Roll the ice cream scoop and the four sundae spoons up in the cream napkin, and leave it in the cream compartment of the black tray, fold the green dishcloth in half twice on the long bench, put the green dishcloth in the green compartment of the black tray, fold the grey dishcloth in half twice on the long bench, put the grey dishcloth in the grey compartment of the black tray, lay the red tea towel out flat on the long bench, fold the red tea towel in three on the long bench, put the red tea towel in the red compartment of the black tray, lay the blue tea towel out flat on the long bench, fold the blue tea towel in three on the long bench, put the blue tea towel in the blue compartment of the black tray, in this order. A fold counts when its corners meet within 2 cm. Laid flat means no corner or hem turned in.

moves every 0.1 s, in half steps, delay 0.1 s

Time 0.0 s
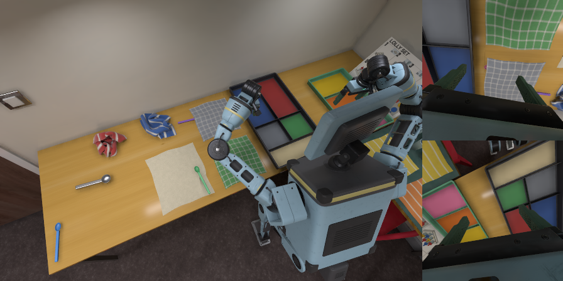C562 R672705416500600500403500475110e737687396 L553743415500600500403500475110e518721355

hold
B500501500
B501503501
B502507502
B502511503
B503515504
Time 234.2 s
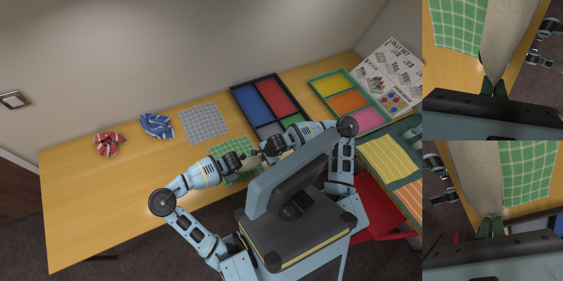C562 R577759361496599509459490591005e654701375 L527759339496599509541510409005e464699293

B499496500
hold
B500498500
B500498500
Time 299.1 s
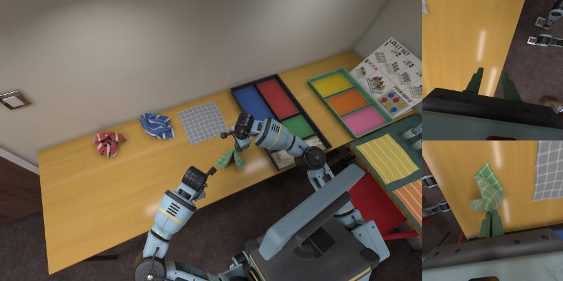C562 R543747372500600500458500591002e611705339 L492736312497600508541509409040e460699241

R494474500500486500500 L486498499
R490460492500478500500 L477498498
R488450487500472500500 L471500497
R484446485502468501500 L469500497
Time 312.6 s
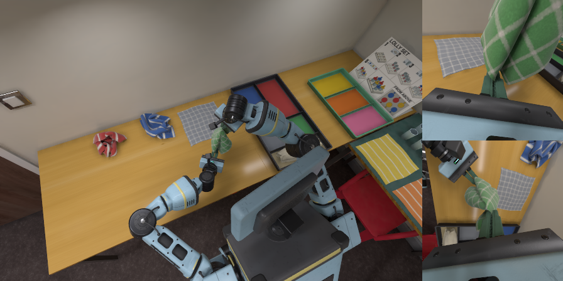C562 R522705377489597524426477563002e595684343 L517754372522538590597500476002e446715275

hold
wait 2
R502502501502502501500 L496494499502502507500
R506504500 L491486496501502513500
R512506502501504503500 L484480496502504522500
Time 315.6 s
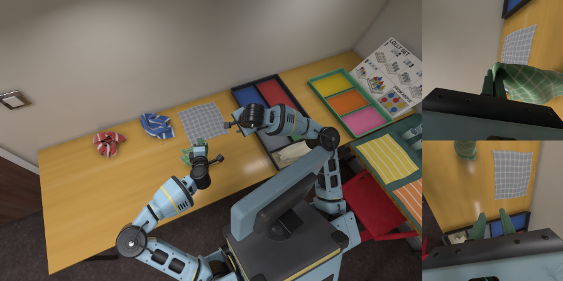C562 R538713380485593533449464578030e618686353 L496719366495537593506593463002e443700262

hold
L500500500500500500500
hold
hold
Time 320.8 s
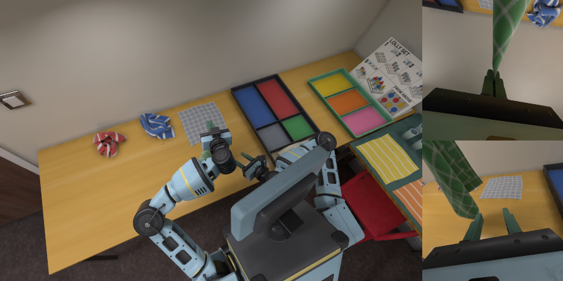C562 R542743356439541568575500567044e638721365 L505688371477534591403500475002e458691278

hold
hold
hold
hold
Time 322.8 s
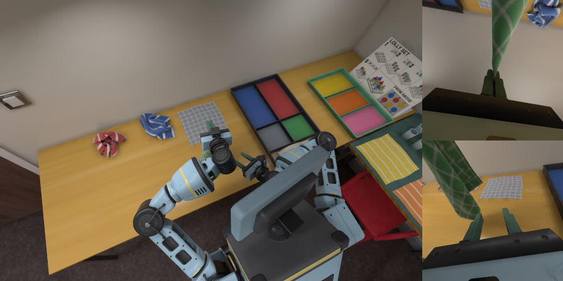C562 R542743356439541568574500567044e638721365 L505688371477534591403500475002e458691278

hold
hold
hold
hold
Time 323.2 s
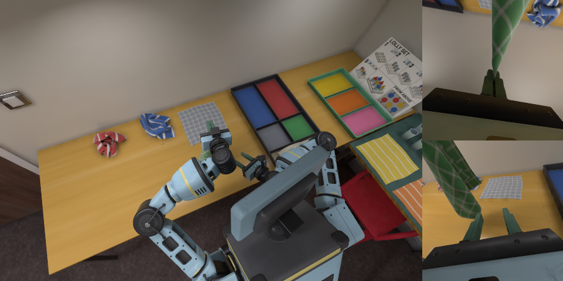C562 R542743356439541568574500567044e638721365 L505688371477534591403500475002e458691278

hold
hold
hold
hold
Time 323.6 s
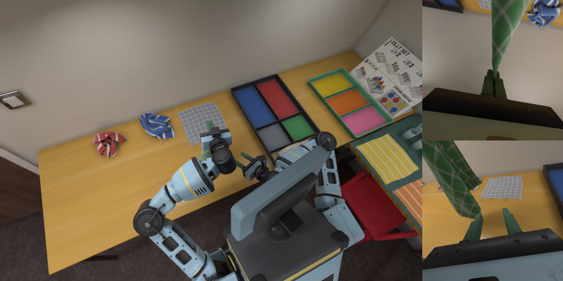C562 R542743356439541568574500567044e638721365 L505688371477534591403500475002e458691278

hold
hold
hold
hold
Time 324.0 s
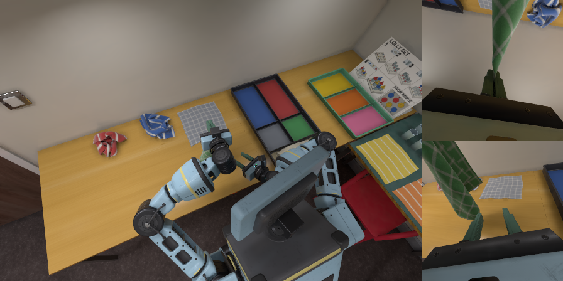C562 R542743356439541568574500567044e638721365 L505688371477534591403500475002e458691278

hold
R500500506499492502500 L500500500500506500500
R498498512501486503500 L498500499500510500500
R496498520501478503500 L498500499500516500500
R493496523501472503503 L498502499500518500500
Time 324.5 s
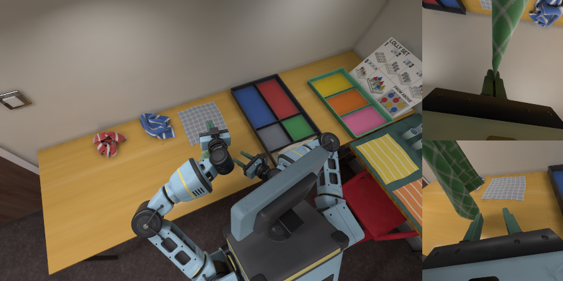C562 R542742358434540564569500572044e642722365 L505688370482534592402500480002e456692277

R494494528501470503500 L496502499499520502500
R494496528500468504494e566506480 L496498499500522500500
R492496525500468504500e557500481 L498498499500522500500
R493496523503468503493e550498483 L498498499500520500500
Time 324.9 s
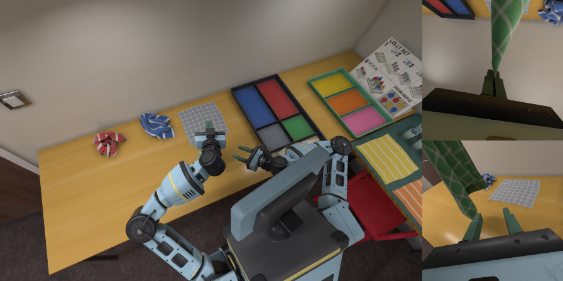C562 R540742364420538547551501586041e656724361 L505688370496534594400500496002e451696274

R493496523503468503500 L498498499500522500500
R495496524500468504500 L498500499500522500500
R495496524499468504500 L498502499500520500500
R493494523501468503500 L498498499500520500500
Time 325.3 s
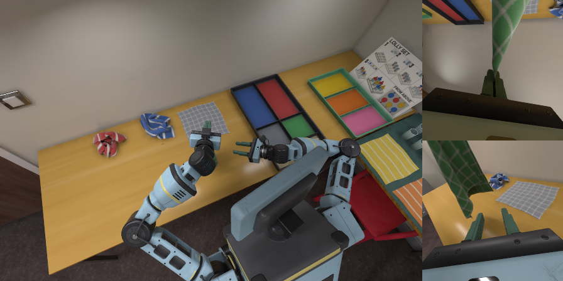C562 R539741369411536527529501596039e665723358 L504688370511534593401500511002e448700270

R493494517501474503500e501446492 L498500499500518500500
R495494518501482503503e492440493 L496502500500512500500
R493494517501488503500e495496502 L498500499501510498500
R496496516501488503496e498562510 L500500500500510500500
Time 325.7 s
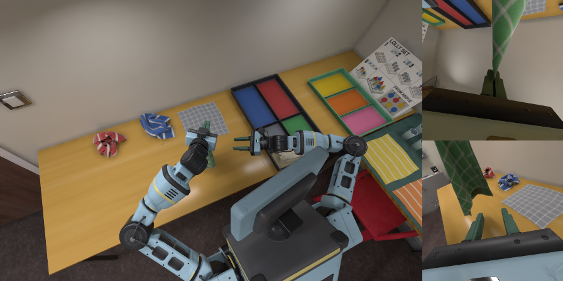C562 R538739373406533512513501599039e665713356 L504688370521534592403500523002e446703269

R501502515500484500500e500584511 L500502500500512500500
R499500519502478501500 L497502501500514500500
R495496518503476503506 L494498498500514500500
R492500514500478504500 L496500499500514500500
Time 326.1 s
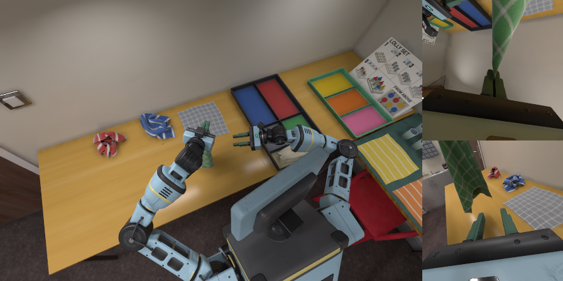C562 R537739377405532500500500600035e664726359 L503688370530534589405500531002e444705268

R494500510500484504500 L501498498500512500500
R498498506501490503500
hold
L500500500
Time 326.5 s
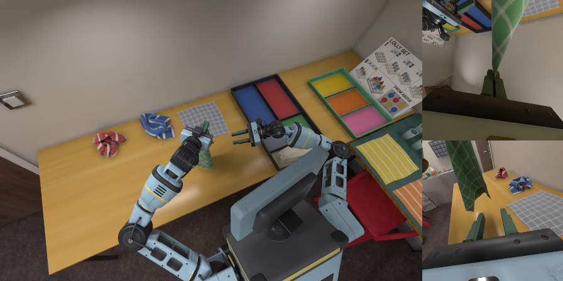C562 R536739379405530490489500599035e661734360 L503688370535534587407500538002e444706268

hold
hold
hold
hold
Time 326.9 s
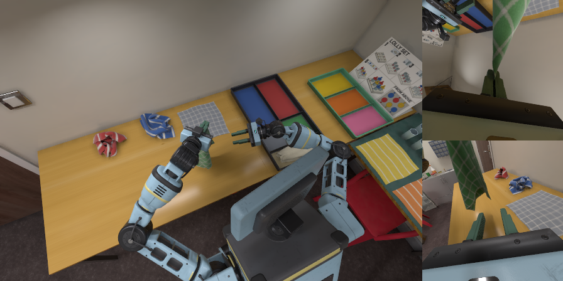C562 R536739379405530490489500599035e660734360 L503688370535534587407500537002e444706268

hold
hold
hold
hold
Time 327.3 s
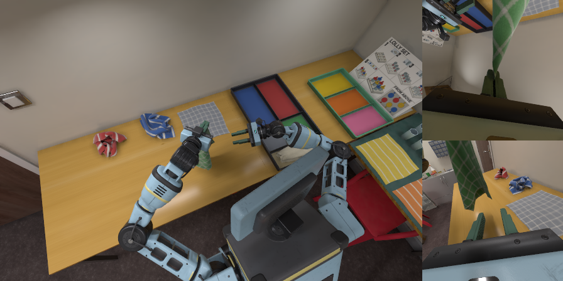C562 R536739379405530490489500599035e660734360 L503688370535534587407500537002e444706268

hold
hold
hold
hold
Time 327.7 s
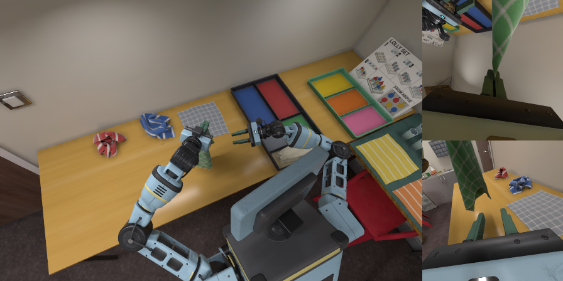C562 R536739379405530490489500599035e660734360 L503688370535534587407500537002e444706268

hold
hold
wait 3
R492500499500498500500
R483500500500496500503
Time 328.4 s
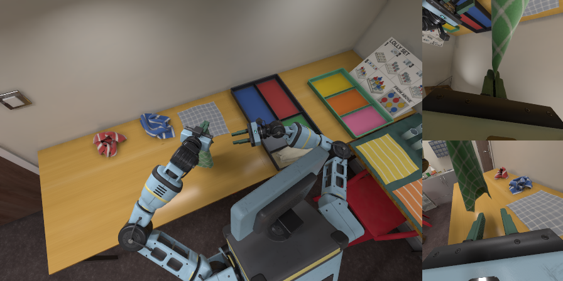C562 R536739379405530490489500599035e660734360 L503688370535534587407500537002e444706268

R471500497499492502500
R465500495499490502495
R462502494499490502500
R459500495499490502495
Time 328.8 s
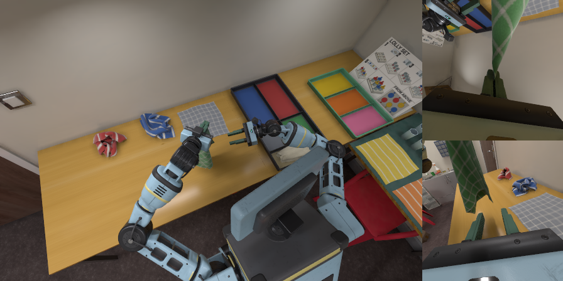C562 R531739378406530485484500599037e654735362 L503688370535534587407500537002e444706268

R461500496499490502500
R461502496499492502500
R463506496499494502500
R464508494
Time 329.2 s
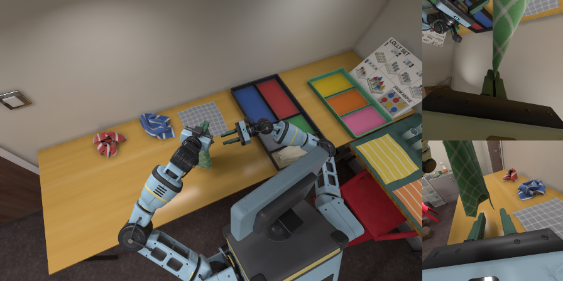C562 R522739377407528478477500597032e645738364 L503688370535534587407500537002e444706268

R462510492
R462510492
R462510492
R464510493
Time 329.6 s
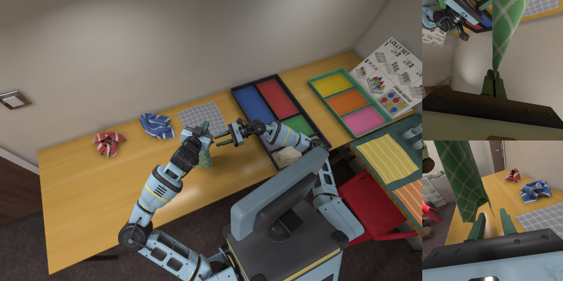C562 R514741376407528476475500597032e637739365 L503688370535534587407500537002e444706268

R472510494
R481510495
hold
R496502499
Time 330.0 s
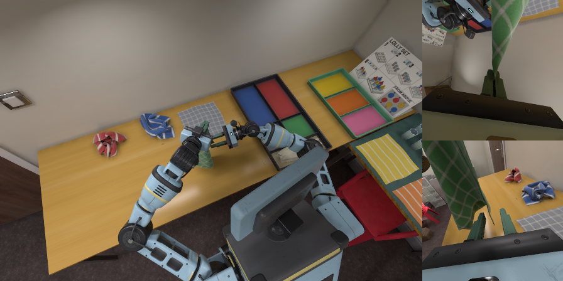C562 R508743374407528476476500597032e632740365 L503688370535534587407500537002e444706268

hold
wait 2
R500498500500500500492
hold
R500500500500500500492
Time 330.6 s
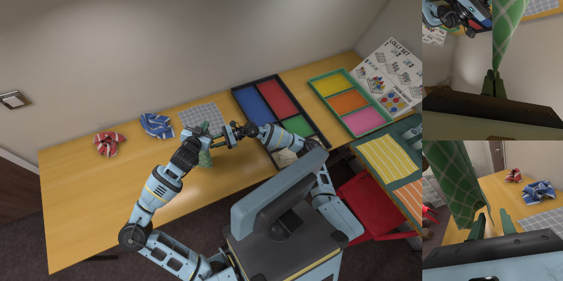C562 R507743374407528477476500597026e631740365 L503688370535534587407500537002e444706268

hold
R500500500500500500492
hold
R500500500500500500496
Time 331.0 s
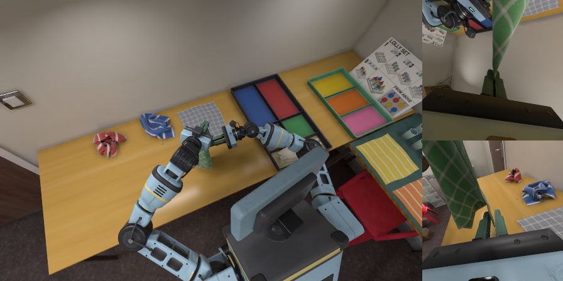C562 R507743374407528477476500597010e631740365 L503688370535534587407500537002e444706268

hold
R500500500500500500497
hold
hold
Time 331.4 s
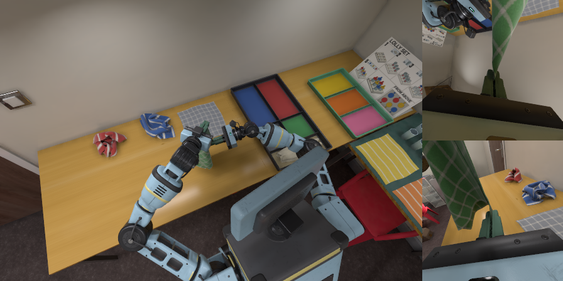C562 R507743374407528477476500597002e631740365 L503688370535534587407500537002e444706268

hold
hold
R506498502503500499500 L499502497498496495500
R511496504504500495500 L498504495495490490500
R515492506505500491500 L496508494491484484500
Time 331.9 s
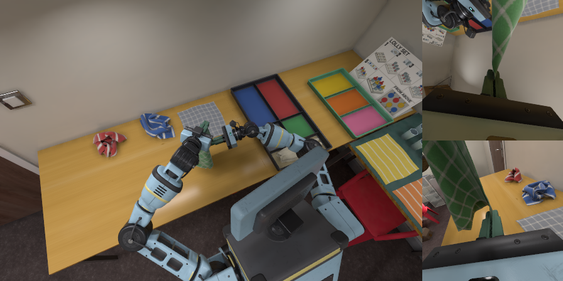C562 R508743374407528477476500597002e632739365 L503688370535534587407502536002e444706267

R515490506507498488500 L492512493488480480500
R518490505506498485500 L492514493487478478500
R518492505505498487500 L490514492489478479500
R518492505507498488500 L492512493489478479500
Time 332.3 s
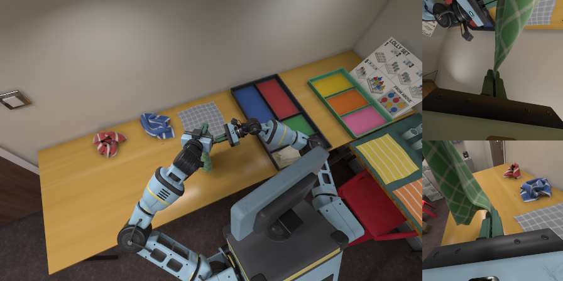C562 R511741376410537477475498597002e633734366 L502690368527536589404517522002e443706266

R519494505508498486500e506464500 L492510493487478478500e501488496
R519492505508498486500 L494510493487478478500
R518490503507500488500 L495512492489476479500
R517492500507498488500 L495512492487476478500
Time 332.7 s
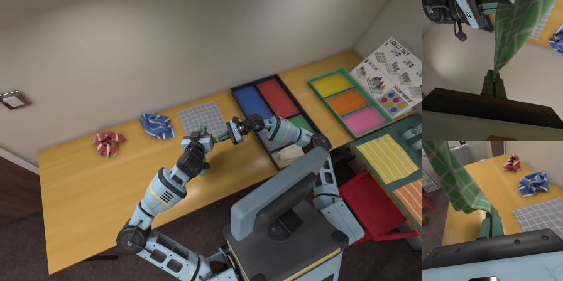C562 R515739377414547478473495596002e635727366 L500692366519540590406534504002e443704266

R515488499508498486500 L495510492487478478500
R517488500508498486500 L494508489489478479500
R518486498506498485500 L494510489492476477500
R522488498507498483500 L494510489493476478500
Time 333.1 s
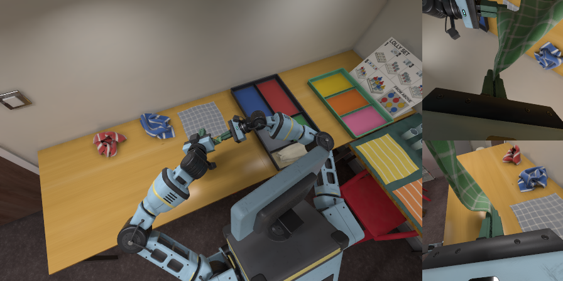C562 R519737377420556480472493596002e635721365 L499695364510546588414549485002e444703266

R523488496507498483500 L494512489493476480500
R523486496505498482500 L494514487493474480500
R523484496505498481500 L497514486493474478500
R523484496507498481500 L498512484493474478500
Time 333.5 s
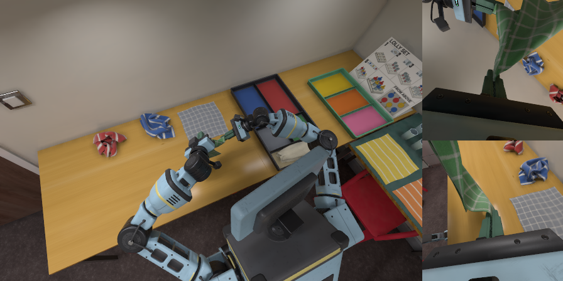C562 R524734376427566482469492595002e636715364 L497698362501549587427560467002e445702267

R522486493507498481500 L496512483495474481500
R524486494505498481500 L496512483495474481500
R524482494505498482500 L496514483493474478500e506490502
R524482494507498483500 L498512482493474478500e503490499
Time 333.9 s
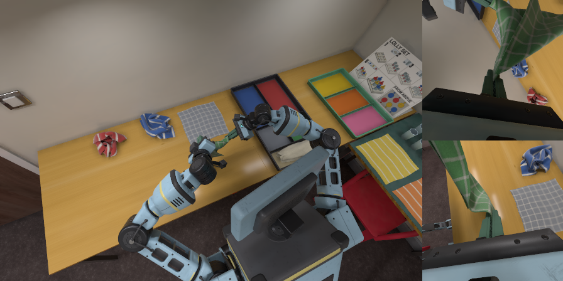C562 R529731375438577484467492594002e635708363 L497700358492553584445569452002e445701267

R523484492507498481500 L498512482493476478500e504492501
R521482491505498481500 L498512484493476480500
R519482490505500481500 L498512484493474480500
R521482489506500479500 L499514480495472481500
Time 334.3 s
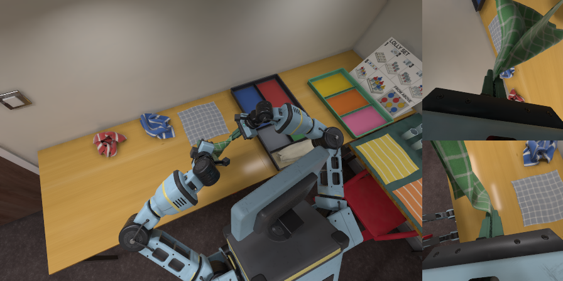C562 R534727373449585487465493593002e633701361 L496703354486559580468573440002e446699268

R523478485508498475500 L499514476495472481500
R523476479508496473500 L499516474495472481500
R523478475509498471500 L501516475495474481500
R523478473507498471500 L503518475494474483500
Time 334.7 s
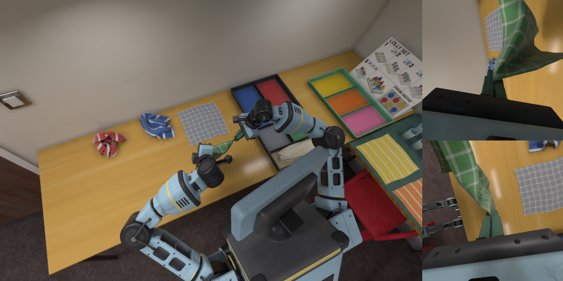C562 R539723370465593492463494593002e630694358 L496706349479565574492574433002e447698269

R522476470507498471500e471456476 L503516475494472483500
R522478470508498469500 L503516475494472483500
R523480473507498471500 L503514475494474483500
R519484479505498476500 L504514480495478485500
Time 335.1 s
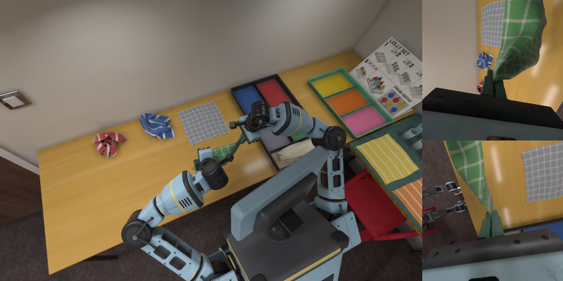C562 R544718364487599497461497592002e624685353 L497710344474571566516570431002e449697270

R513488484504498484500 L503510486498484489500
R506496490504498491500 L500506494498492495500
R503498497
L500500500500500500500
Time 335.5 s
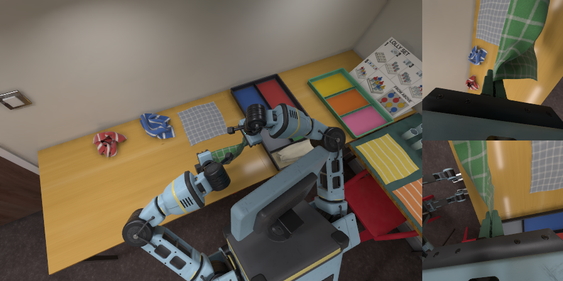C562 R547715360500600501459499591002e620682351 L497712341472574561530567432002e449697271

hold
hold
hold
hold
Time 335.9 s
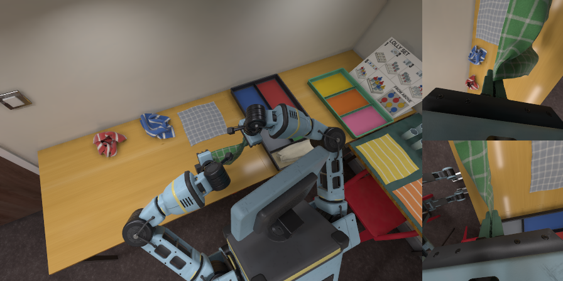C562 R547715360500600501459499591002e620682351 L497712341472574561530567432002e449697271

hold
hold
hold
hold
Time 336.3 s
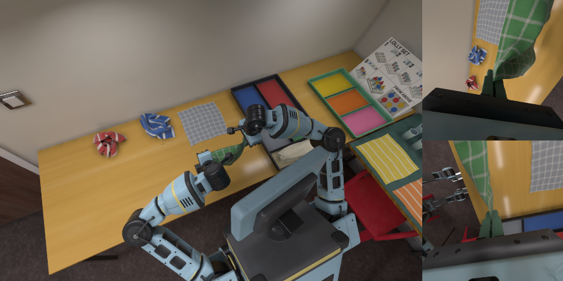C562 R547715360500600501459499591002e620682351 L497712341472574561530567432002e449697271

hold
hold
hold
hold
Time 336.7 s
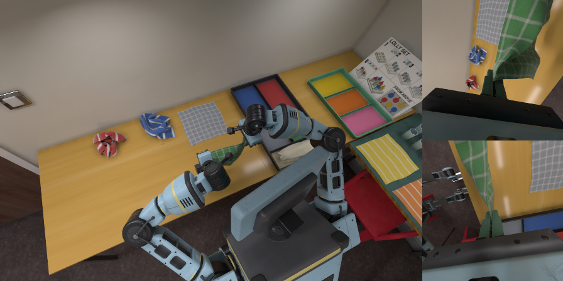C562 R547715360500600501459499591002e620682351 L497712341472574561530567432002e449697271

hold
hold
hold
hold
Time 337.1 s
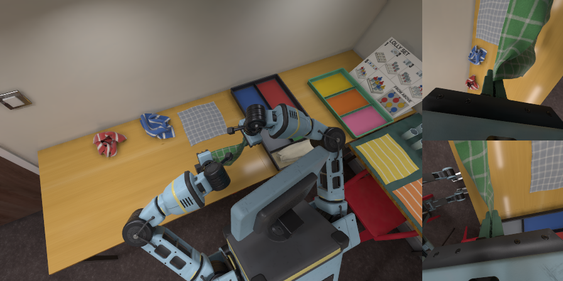C562 R547715360500600501459499591002e620682351 L497712341472574561530567432002e449697271

hold
hold
hold
hold
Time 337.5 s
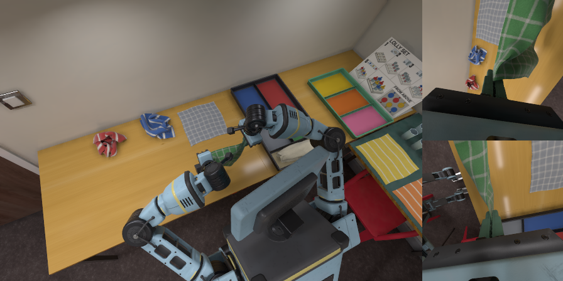C562 R547715360500600501459499591002e620682351 L497712341472574561530567432002e449697271

hold
hold
hold
hold
